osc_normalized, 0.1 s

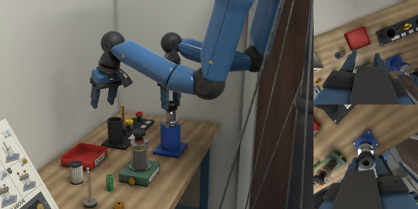R 377 16 185, 1 0 -100, -30 -95 0, 49. L 535 217 229, 33 -14 -93, -40 -92 0, 54. Camera -238 1269 645, 45 -84 -31, -88 -47 -1

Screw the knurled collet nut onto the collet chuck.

[0.000, 0.000, 0.000, 0.000, 0.000, -0.330, 0.16, 0.000, 0.000, 0.000, 0.000, 0.000, 0.000, -0.15]
